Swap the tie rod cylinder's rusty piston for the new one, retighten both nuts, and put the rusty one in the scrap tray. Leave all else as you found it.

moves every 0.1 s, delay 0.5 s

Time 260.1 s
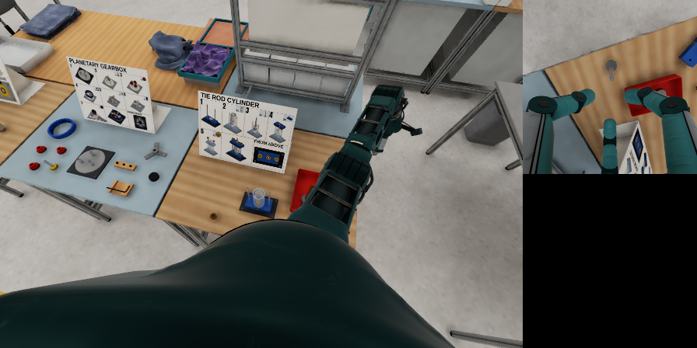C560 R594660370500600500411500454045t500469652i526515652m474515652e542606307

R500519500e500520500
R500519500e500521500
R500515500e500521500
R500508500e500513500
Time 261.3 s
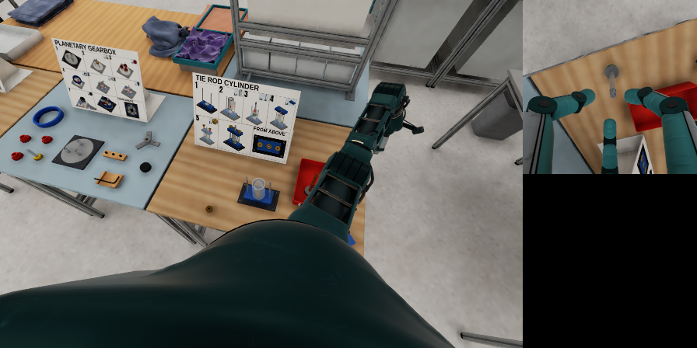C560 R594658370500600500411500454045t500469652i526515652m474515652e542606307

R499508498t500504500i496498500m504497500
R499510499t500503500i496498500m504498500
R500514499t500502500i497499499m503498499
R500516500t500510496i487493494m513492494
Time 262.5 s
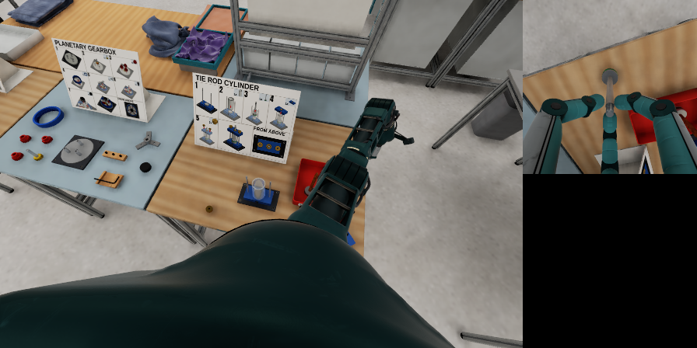C560 R593670369500600500411500454013t500484650i512507649m488507649e541608305

hold
Rt500505500i496498500m505497500
Rt500505500i495497500m505497500
Rt500505500i495497500m505497500
Rt500505500i495497500m505497500
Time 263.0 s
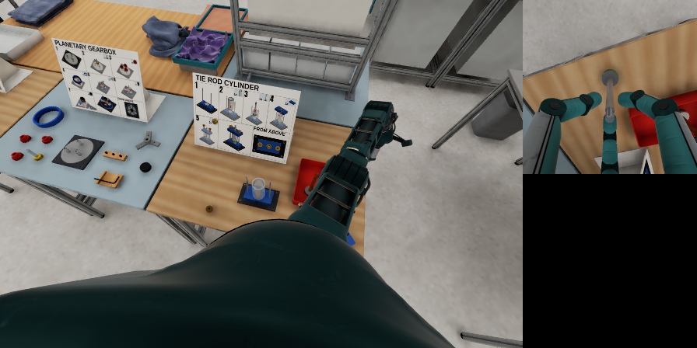C560 R593671369500600500411500454026t500479653i518511652m482511653e541608306

Rt500505500i495497500m501499500
Rt500502499i498499499m503498499
Rt500511494i486492491m515491491
Rt500518488i477487482m525486482
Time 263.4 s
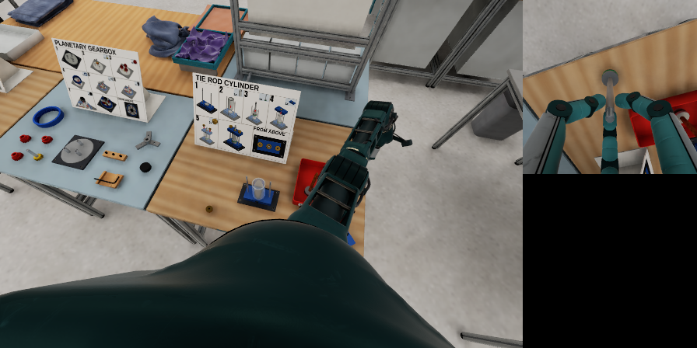C560 R593671369500600500411500454013t500486653i514508653m487507653e541608306

Rt500519489i476486483m525486482
hold
Rt500517490i478487484
hold
hold
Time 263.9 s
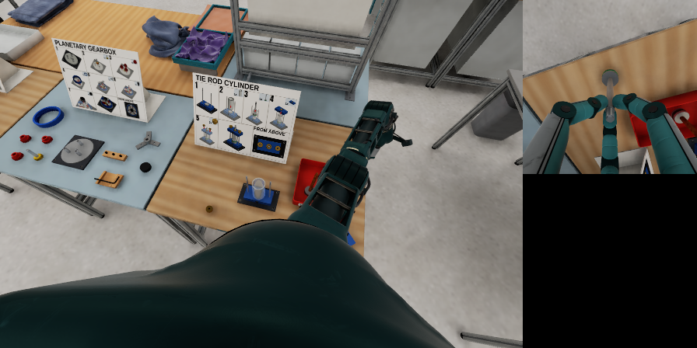C560 R593671369500600500411500454007t500489653i510506653m490506653e541608306

hold
hold
R500498501
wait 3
R500497500
R500494499
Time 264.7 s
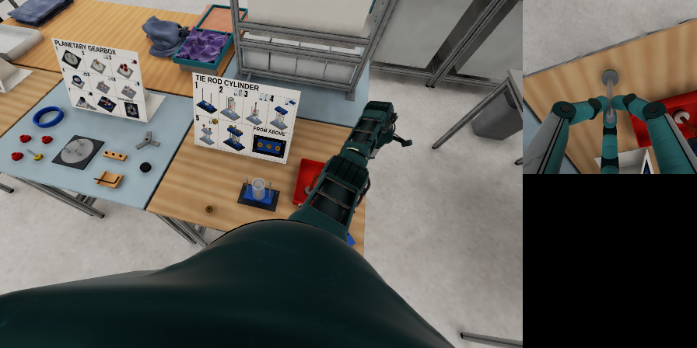C560 R593671369500600500411500454006t500490652i510506652m490506653e541608305

R500493499
R500493499
R500488500t500518489i476487482m525485481
R500482500t500521487i473485479m528484477
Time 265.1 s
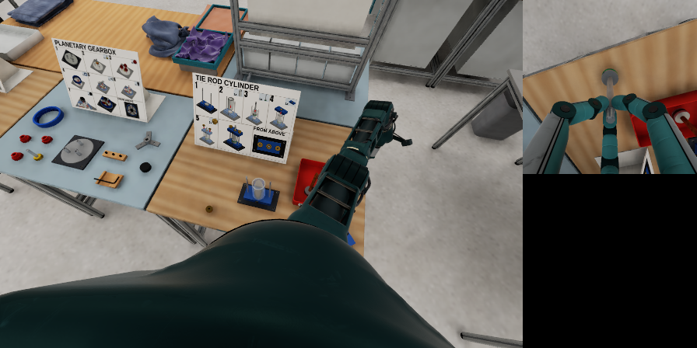C560 R593671369500600500411500454006t500490652i510506652m490506653e541608306

R500480500t500523485i471484476m531482474
R500480499t500524484i469483475m532482473
R500480499i469483475
R500481500i469483475
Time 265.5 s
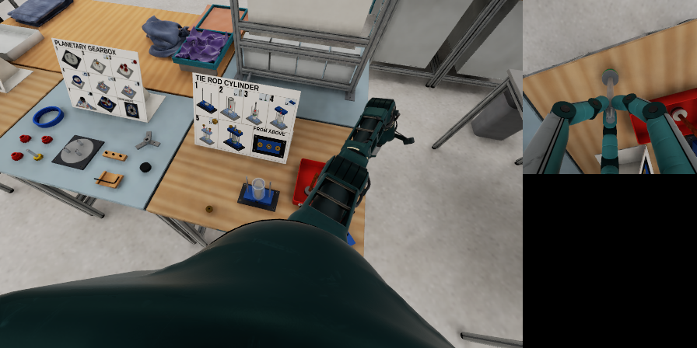C560 R593667369500600500411500454006t500490652i510506652m490506653e541608305

R500488500
R499495500
hold
R500499500
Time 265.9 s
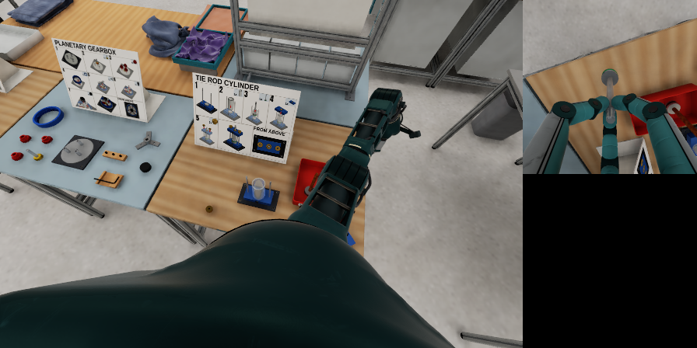C560 R594660369500600500411500454005t500490652i510506652m490506652e541608305

hold
hold
R500495500e500497500
R499489500e500490500
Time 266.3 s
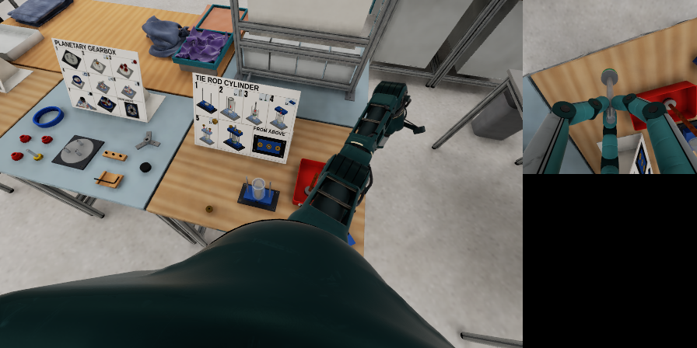C560 R593656369500600500411500454005t500490652i510506652m490506652e541607306

R499481500e500482500
R500475499e500478500
R500472499e501478500
R500475500e500479500
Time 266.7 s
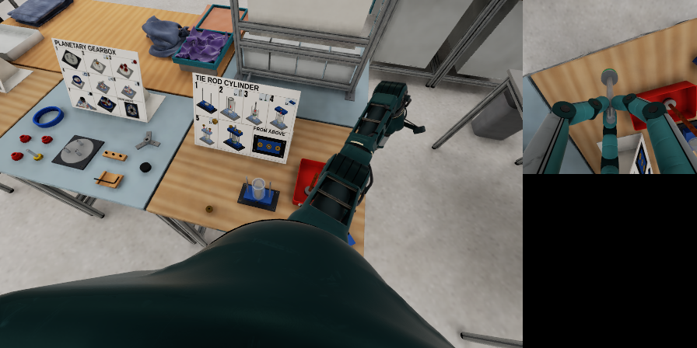C560 R594656369500600500411500454005t500490652i510506652m490506652e541607306

R500479500e500480500
R500481500e500480500
R500481500e500480500
R499480499e500480500
